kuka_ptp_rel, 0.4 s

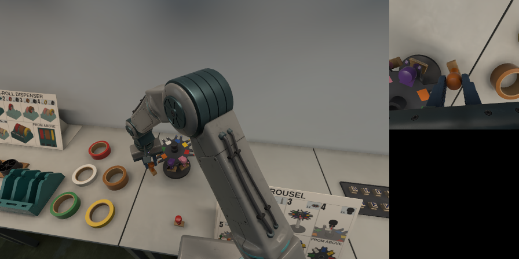R joints -42 40 7 98 -7 43 23, 421 392 162, 0 0 -100, -49 87 0, 25. Torso joints 581. Base. Camera 4 160 814, 70 8 -71, 12 -99 0

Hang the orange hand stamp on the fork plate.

PTP_REL {A1 0.66, A2 1.26, A3 -0.21, A4 -2.85, A5 0.38, A6 1.22, A7 -0.13}
GRIP(15.6)
